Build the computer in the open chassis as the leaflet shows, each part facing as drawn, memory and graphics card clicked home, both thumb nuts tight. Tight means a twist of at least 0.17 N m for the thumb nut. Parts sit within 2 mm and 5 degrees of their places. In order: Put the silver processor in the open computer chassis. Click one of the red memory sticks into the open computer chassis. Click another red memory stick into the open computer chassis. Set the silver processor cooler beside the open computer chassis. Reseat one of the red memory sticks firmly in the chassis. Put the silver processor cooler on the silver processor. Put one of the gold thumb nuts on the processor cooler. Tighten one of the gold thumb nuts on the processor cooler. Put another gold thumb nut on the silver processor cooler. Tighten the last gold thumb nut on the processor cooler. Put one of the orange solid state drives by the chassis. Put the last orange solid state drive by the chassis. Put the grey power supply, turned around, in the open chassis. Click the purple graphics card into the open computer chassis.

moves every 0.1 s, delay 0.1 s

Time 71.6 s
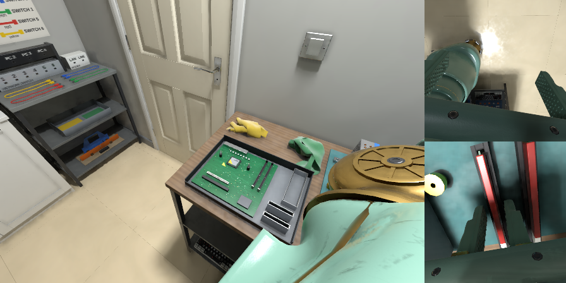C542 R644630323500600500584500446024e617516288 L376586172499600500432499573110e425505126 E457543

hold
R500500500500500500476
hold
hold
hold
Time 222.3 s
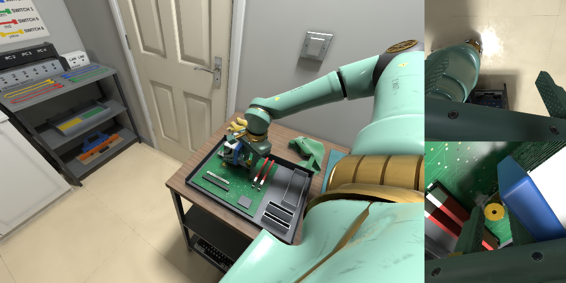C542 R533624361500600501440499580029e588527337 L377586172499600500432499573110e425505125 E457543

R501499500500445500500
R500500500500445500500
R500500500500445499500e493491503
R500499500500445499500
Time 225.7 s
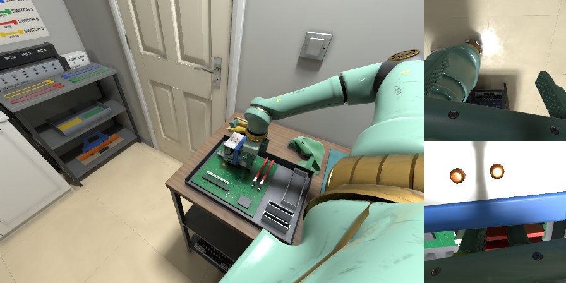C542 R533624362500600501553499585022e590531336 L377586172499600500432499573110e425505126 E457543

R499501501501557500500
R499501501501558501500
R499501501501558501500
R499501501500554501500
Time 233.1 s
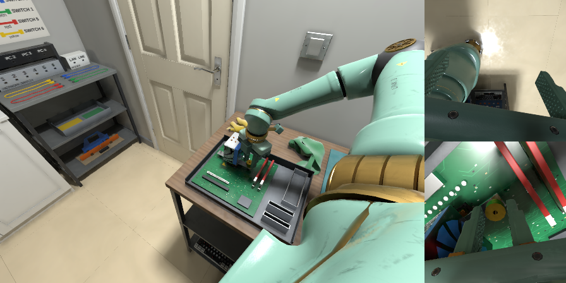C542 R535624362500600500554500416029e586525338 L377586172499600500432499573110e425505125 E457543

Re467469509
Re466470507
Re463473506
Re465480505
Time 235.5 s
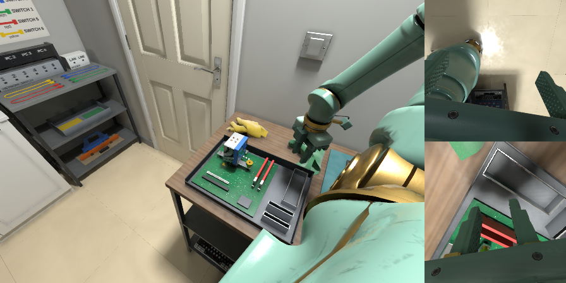C542 R575608354500600500520500402035e588491319 L376586172499600500432499573110e425505125 E457543

R541499492500510499500
R542500492500510499500
R541500492500510500500
R540499493500510500500
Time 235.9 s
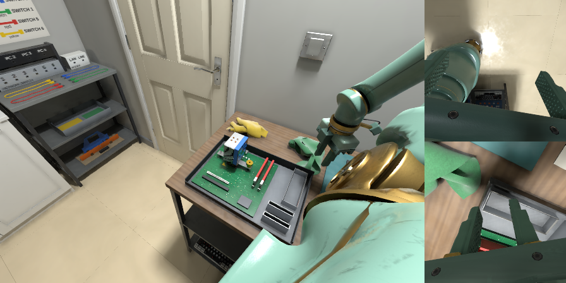C542 R592608351500600500505500400035e595491312 L376586172499600500432499573110e425505125 E457543

R540498493500510500500
R539498493499510499500
R538499493500510499500
R539500493500510500500
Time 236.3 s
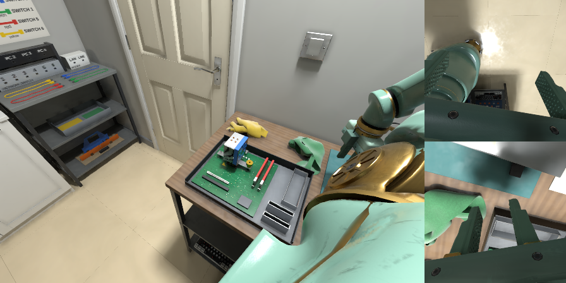C542 R608607347500600500491500400035e600493306 L376586172499600500432499573110e425505125 E457543

R540500492500510500500
R540500492500510500500
R540500491500510499500
R537504489500510499500e511513491
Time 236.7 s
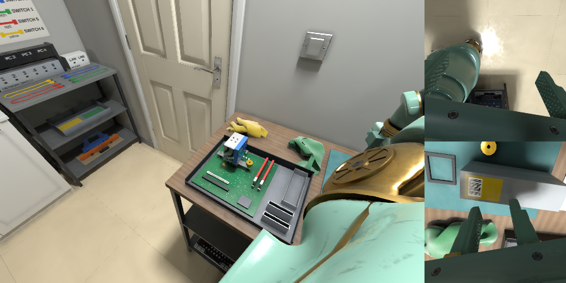C542 R625608344499600500476500403035e605497301 L376586172499600500432499573110e425505125 E457543

R532509488500509499500
R521514491500506500500
R509516496
R502511499
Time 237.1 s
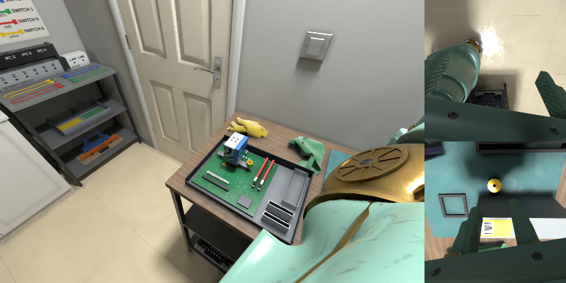C542 R638611340500600500465500407035e609502299 L377586172499600500432499573110e425505125 E457543

hold
hold
hold
R500504501
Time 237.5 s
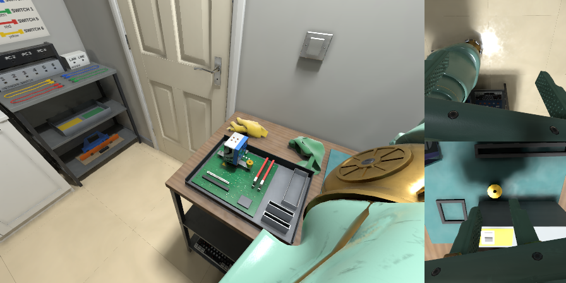C542 R638614339500600500464500407035e610504300 L377586172499600500432499573110e425505125 E457543

R500509501
R500515501
R501518501
R501520501
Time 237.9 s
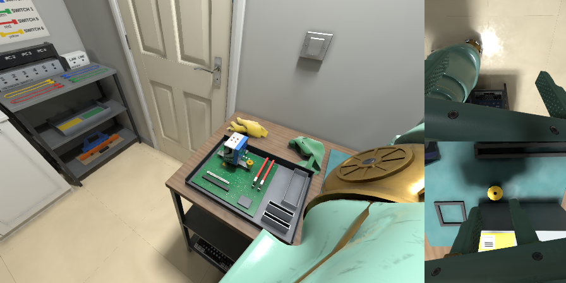C542 R638617340500600500464499407035e611507301 L377586172499600500432499573110e425505125 E457543

R500521500500500500497
R499521500
R500519500
R500515500
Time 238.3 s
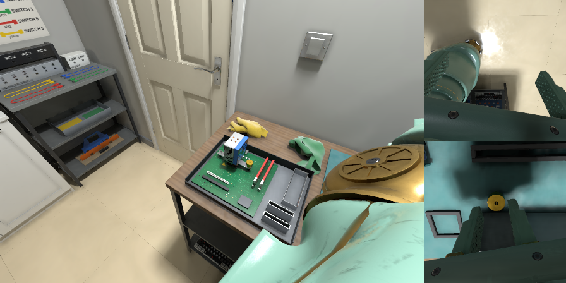C542 R638626340499600500464499407032e612513304 L377586172499600500432499573110e425505125 E457543

R500511500
hold
hold
hold
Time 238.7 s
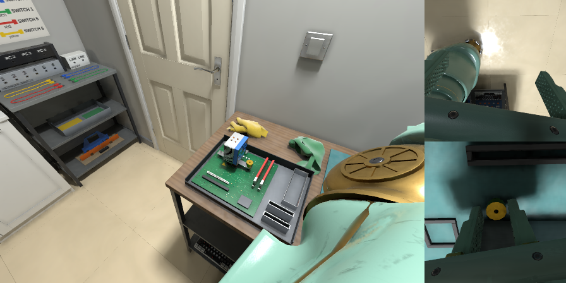C542 R638631340499600500464500407032e612517306 L377586172499600500432499573110e425505125 E457543

R500500500500500499468
R500501500
hold
hold
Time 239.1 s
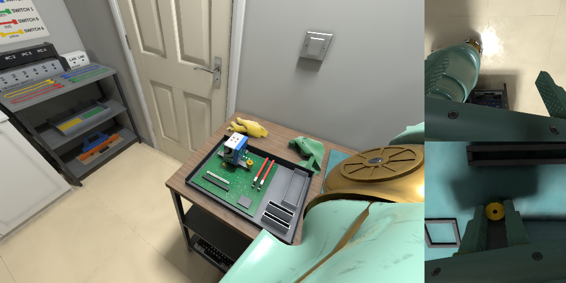C542 R638631340501600500464500407022e612517306 L377586172499600500432499573110e425505125 E457543

hold
R500494499
R500486499
R500475499500499501500e500483489
R501468500500498501500e499479486
R501465500500498500500e497477487
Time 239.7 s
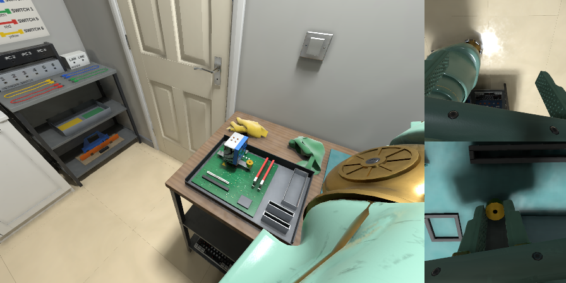C542 R638625340500600500465500406022e611512304 L377586172499600500432499573110e425505125 E457543

R500465501500497500500e496477488
R496466501500495500500e495478489
R492469502500492501500
R486478505500486500500
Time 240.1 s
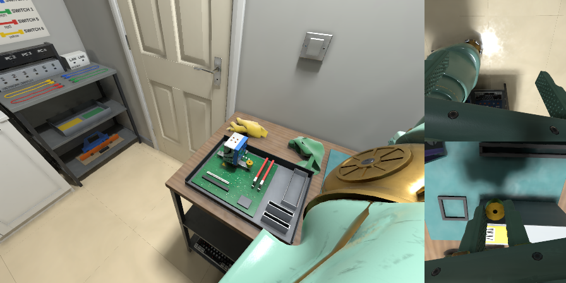C542 R638611340500600500470500405022e610503299 L376586172499600500432499573110e425505125 E457543

R481488508499482500500
R479494508499480500500
R479496507500480501500
R479497508501480501500
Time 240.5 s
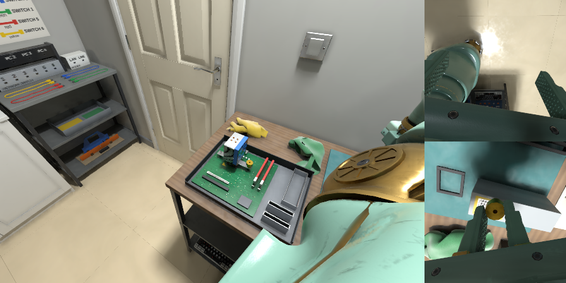C542 R631605343501600499493499400022e607497298 L376586172499600500432499573110e425505125 E457543

R479497508500480500500
R480496509500480500500
R479495509500480500500
R479495509500480500500e499499500
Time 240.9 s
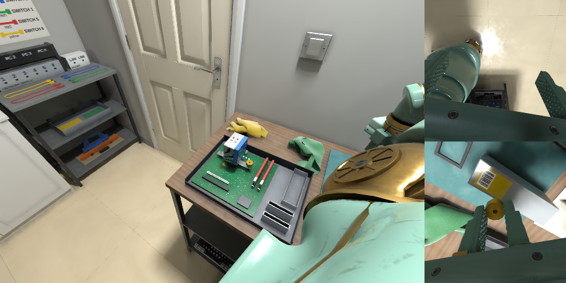C542 R621603347501600500526500403022e605495299 L376586172499600500432499573110e425505125 E457543

R479496508500480500500e499500501
R479496509500480501500
R478496509500480501500
R479496509500480500500
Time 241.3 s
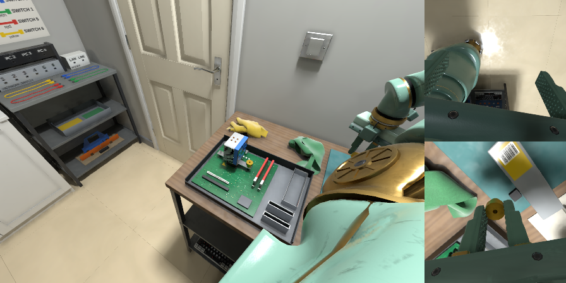C542 R613601351501600500550499413022e605495300 L377586172499600500432499573110e425505125 E457543

R479496508500480500500
R479496508500480500500
R479496508500480501500
R478497509500480501500
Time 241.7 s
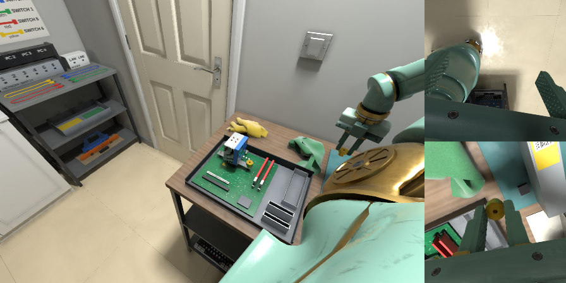C542 R604600355501600500572499431022e603494302 L377586172499600500432499573110e425505125 E457543

R479497509500480500500
R480498509501480500500
R480498508501480500500
R479497507500480500500
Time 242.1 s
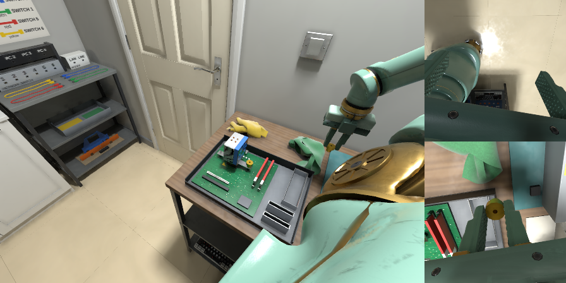C542 R596599359501600500589499455022e602494304 L377586172499600500432499573110e425505125 E457543

R478497507500480500500
R478497507500480500500
R479497507500480500500
R478497506500480501500
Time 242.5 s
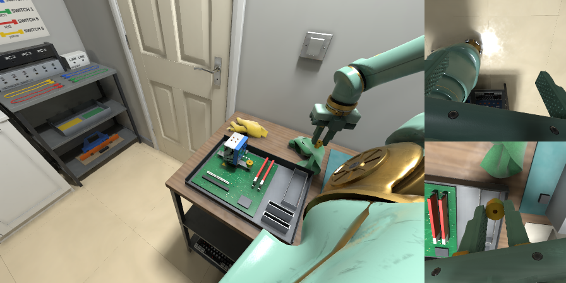C542 R586598362501600500599499483022e601495308 L377586172499600500432499573110e425505125 E457543

R477498506500480501500
R477498505500480500500e499506508
R479498505500481500500
R487499503500488500500
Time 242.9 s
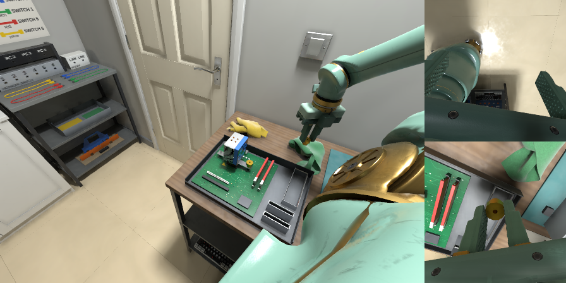C542 R577597364501600500599499512022e600497311 L377586172499600500432499573110e425505125 E457543

hold
hold
R500499500
R498499500500499500500
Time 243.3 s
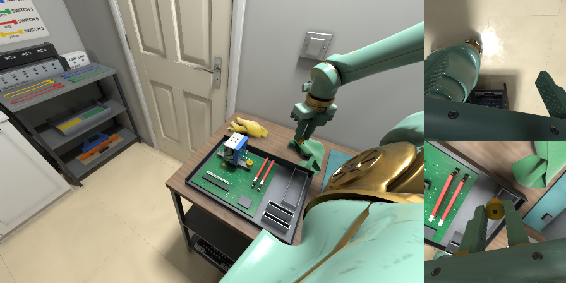C542 R573597365501600500597499523022e599498312 L377586172499600500432499573110e425505125 E457543

R491499503500492500500
R483498505500484500500
R479498505500480500500
R479498505500480500500
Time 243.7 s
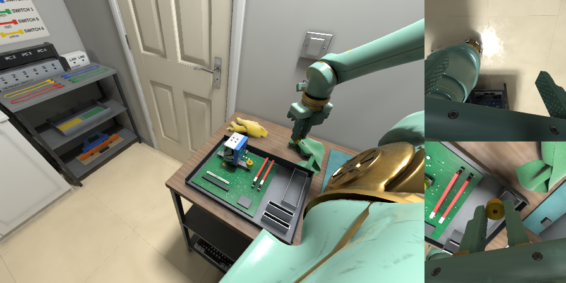C542 R569596366501600501594499534022e599498314 L376586172499600500432499573110e425505125 E457543

R479498505500480501500
R479498506500480501500
R478498506500480500500
R478498506500480500500
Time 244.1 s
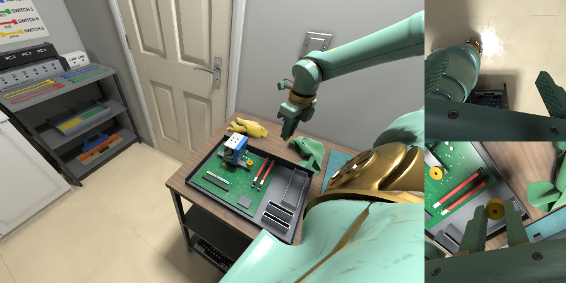C542 R560595369500600501580500560022e597501318 L377586172499600500432499573110e425505125 E457543

R479498506500480500500
R479498506500480501500
R479499506501480501500
R478499506501480500500
